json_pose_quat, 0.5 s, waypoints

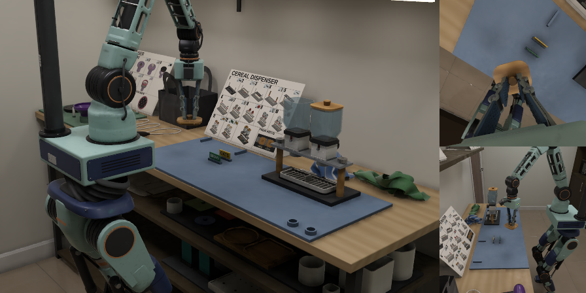R 417 153 197, 0 0 -100, 75 -66 0, 21. Base. Camera -716 -1325 669, 62 72 -30, 76 -65 1
{"arm": {"position": [0.417, 0.153, 0.197], "rotation": [0.001, -0.911, -0.413, 0.000], "gripper": 0.021}, "base": [0.000, 0.000, 0.000]}

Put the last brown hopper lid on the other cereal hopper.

{"arm": {"position": [0.480, -0.005, 0.310], "rotation": [-0.001, -0.989, -0.149, -0.001], "gripper": 0.017}}
